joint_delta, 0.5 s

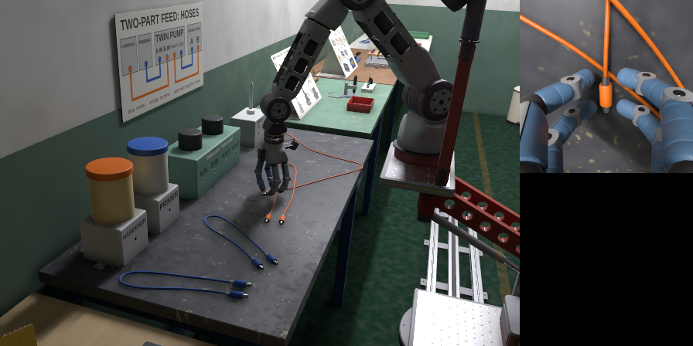R joints -35 39 115 1 26 -112, 680 283 24, -1 0 -100, -83 56 1, 22, tips 18 -19 146, 18 19 147, -18 19 147, -18 -19 147. Torso joints 430. Base. Camera 280 1584 654, 29 -87 -39, -94 -33 4

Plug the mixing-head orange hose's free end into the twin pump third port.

R500506500500494500501t500499501i500500500m500500500r500500500 B500500500
